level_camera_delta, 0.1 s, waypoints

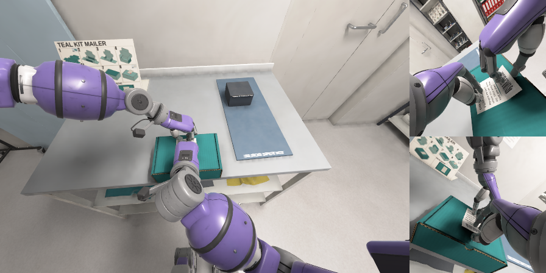R -62 446 223, 0 97 26, -1 -26 97, 15, tips 15 32 124, 21 62 125, 3 62 125, -12 62 122. L -70 456 305, 3 100 0, -99 3 -15, 3, tips 15 -38 124, 21 -56 126, 4 -56 125, -12 -57 121. Base. Head 0 54. Camera 1373, 0 81 58, 100 0 0

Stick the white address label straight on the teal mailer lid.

R500500501501500500504t500497500i500503500m501503500r500503500 L500504499500500500501t498500500i500500500m500500501 B500500500 E501500
